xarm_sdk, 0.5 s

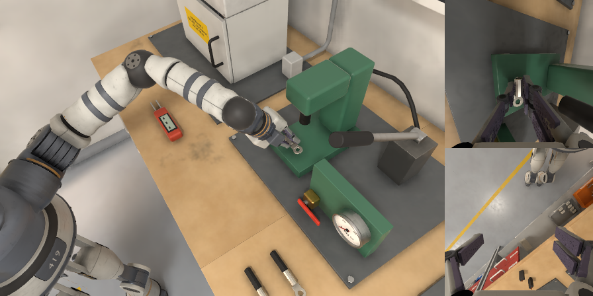R 345 -220 277, 0 0 -100, 0 100 0, 120. L 574 419 76, 40 41 -82, 58 58 57, 14. Camera 620 -94 738, -25 55 -79, 96 25 -13
right.set_servo_cartesian([344.6, -220.1, 276.9, -180.0, 0.1, -180.0])
right.set_gripper_position(850)
left.set_servo_cartesian([573.7, 418.8, 75.7, 145.0, -0.1, 135.2])
left.set_gripper_position(98)

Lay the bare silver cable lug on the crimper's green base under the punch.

right.set_servo_cartesian([344.5, -220.2, 277.0, -180.0, 0.0, -180.0])
left.set_servo_cartesian([593.6, 439.3, 61.4, 144.2, 0.1, 135.0])
left.set_gripper_position(1)
